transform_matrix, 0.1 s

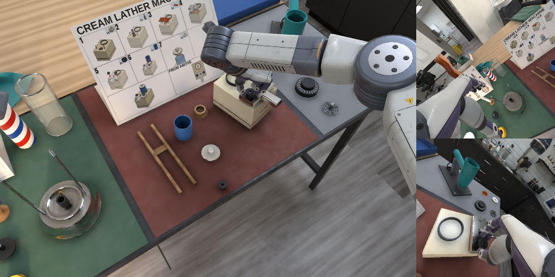R 651 -327 139, 0 0 -100, -18 -98 0, 24, tips 15 27 124, 23 65 125, 6 66 125, -10 43 56, -22 42 51. L 564 234 408, 0 0 -100, -100 0 0, 96, tips 15 12 123, 21 -106 124, 4 -106 125, -13 -107 122, -28 -104 102. Camera 227 82 794, 45 -29 -84, -54 -84 0
right matrix: 0.984 -0.175 -0.001 0.651 -0.175 -0.984 0.002 -0.327 -0.002 -0.002 -1.000 0.139; gripper: 0.024; thumb: 0.015 0.027 0.124; index: 0.023 0.065 0.125; middle: 0.006 0.066 0.125; ring: -0.010 0.043 0.056; little: -0.022 0.042 0.051
left matrix: 0.001 -1.000 -0.001 0.564 -1.000 -0.001 -0.001 0.234 0.001 0.001 -1.000 0.408; gripper: 0.096; thumb: 0.015 0.012 0.123; index: 0.021 -0.106 0.124; middle: 0.004 -0.106 0.125; ring: -0.013 -0.107 0.122; little: -0.028 -0.104 0.102

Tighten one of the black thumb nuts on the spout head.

right matrix: 1.000 -0.028 -0.002 0.651 -0.028 -1.000 0.002 -0.327 -0.002 -0.002 -1.000 0.142; gripper: 0.025; thumb: 0.015 0.026 0.124; index: 0.023 0.066 0.125; ring: -0.010 0.042 0.060; little: -0.022 0.041 0.054
left matrix: 0.001 -1.000 0.000 0.564 -1.000 -0.001 -0.001 0.233 0.001 0.000 -1.000 0.408
